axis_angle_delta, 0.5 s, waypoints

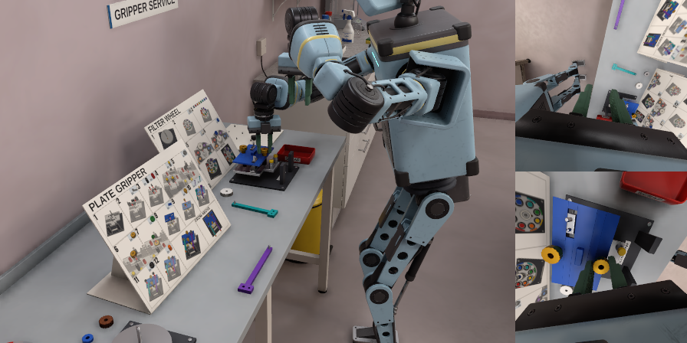R 474 -44 103, 0 0 -100, -97 -23 0, 27. L 350 270 392, 0 1 -100, 97 -24 0, 32. Base. Camera 337 1596 828, 9 -89 -44, -100 -9 -1

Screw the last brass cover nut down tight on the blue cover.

right position: 0.1 -0.1 0.0; rotation: 0.00 -0.01 -1.00 15.0; gripper: 4.2
left position: 0.0 0.0 0.0
